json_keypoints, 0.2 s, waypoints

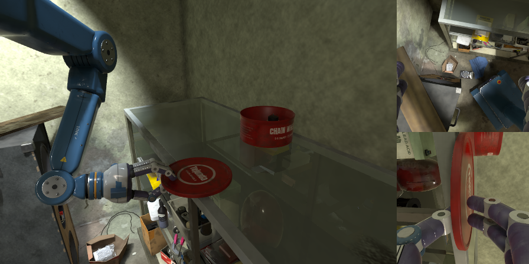R 349 -380 283, 61 -78 -17, 11 -13 99, 6, tips 0 -10 146, 12 13 146, -12 13 146. L 571 212 812, 33 -25 -91, -61 -79 0, 126, tips 0 75 145, 12 -74 147, -12 -74 147. Camera -102 -622 600, 88 31 -36, 32 -95 -5
{"right": {"points": [276.5, -287.4, 303.6, 348.0, -378.8, 270.5, 350.8, -382.2, 295.8], "thumb": [0.0, -10.1, 145.6], "index": [11.5, 12.8, 146.4], "middle": [-11.5, 12.7, 146.3]}, "left": {"points": [531.2, 241.8, 921.3, 526.6, 153.7, 812.0, 615.9, 269.3, 812.7], "thumb": [0.0, 75.1, 145.4], "index": [11.5, -74.1, 146.5], "middle": [-11.5, -74.1, 146.5]}}

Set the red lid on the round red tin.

{"right": {"points": [276.5, -288.1, 304.5, 348.3, -379.7, 273.5, 350.5, -382.5, 293.5], "thumb": [0.0, -5.3, 145.6], "index": [11.5, 8.3, 146.4], "middle": [-11.5, 8.1, 146.3]}, "left": {"points": [530.3, 242.7, 925.3, 526.6, 154.5, 816.0, 615.8, 270.2, 817.2]}}
